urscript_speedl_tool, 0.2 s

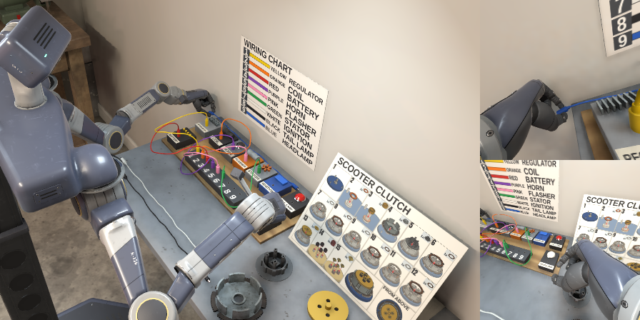R 79 937 933, -32 83 45, 81 0 59, 7, tips 15 31 125, 15 63 125, 6 44 75, -10 41 67, -21 39 59. L -75 1093 1631, 51 86 4, -63 41 -65, 1, tips 15 -35 124, 16 -57 125, 6 -45 63, -10 -41 57, -22 -41 51. Base. Camera 1114, 2 63 77, 100 -4 0

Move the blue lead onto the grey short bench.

speedl(in_tool([0.000, 0.000, 0.000, 0.00, 0.00, 0.00]), a=5) # right
rq_move(235) # right
set_thumb([0.000, 0.000, 0.000]) # right
set_index([0.000, 0.000, 0.000]) # right
set_middle([0.000, 0.000, 0.000]) # right
set_ring([0.000, 0.000, 0.000]) # right
set_little([0.000, 0.000, 0.000]) # right
speedl(in_tool([0.024, -0.022, -0.059, 0.39, -0.03, 0.20]), a=5) # left
rq_move(255) # left
set_thumb([0.000, 0.000, 0.000]) # left
set_index([0.000, 0.000, 0.000]) # left
set_middle([0.000, 0.000, 0.000]) # left
set_ring([0.000, 0.000, 0.000]) # left
set_little([0.000, 0.000, 0.000]) # left
set_base([0.000, 0.000, 0.00])
